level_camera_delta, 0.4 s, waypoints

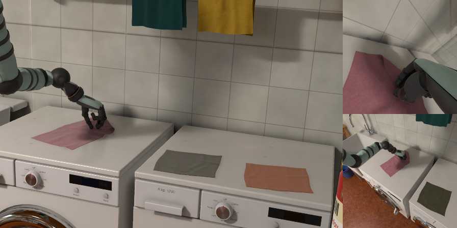R -270 605 1901, 9 100 4, 93 -10 34, 8, tips 14 35 124, 22 59 125, 5 59 125, -11 40 66, -27 38 60. Base. Camera 621, 1 28 96, 100 -5 0

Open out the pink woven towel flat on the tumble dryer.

R505504500499500503510t501494501i500503500m500503500r500500500l500499500 B500500500
